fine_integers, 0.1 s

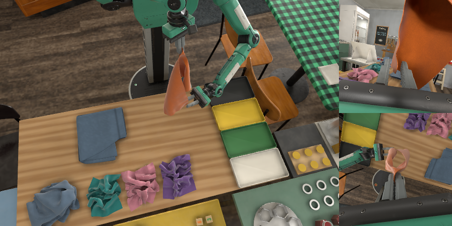R 491 -35 596, 19 9 -98, 42 -91 0, 2. L 544 16 221, 33 -91 26, -94 -34 0, 22. Base. Camera 1034 -239 1293, -39 13 -91, 25 97 3
49087,-3452,59610,-30083,-6676,-3167,197,54382,1598,22079,12272,-8583,16007,2201,0,0,0

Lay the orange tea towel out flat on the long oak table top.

49077,-3457,59625,-30088,-6664,-3170,297,54398,1637,22070,12280,-8586,16006,1901,-14,6,0
